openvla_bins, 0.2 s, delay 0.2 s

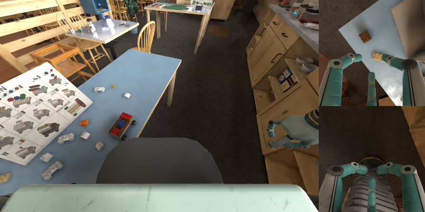R 458 141 426, 0 62 79, 0 79 -62, 24, tips 0 -20 132, 18 10 132, -17 10 133. L -764 270 384, 1 62 78, 39 -72 57, 54, tips 0 35 146, 31 -18 146, -30 -18 147. Base. Head 0 52. Camera 1282, 0 -62 -78

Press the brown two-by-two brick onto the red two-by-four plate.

128 128 128 128 128 128 44 128 128 128 128 128 128 128 128 128 118 126 135 128 129 127 98 128 128 128 128 128 128 128 128 128 128 128 128 128 128
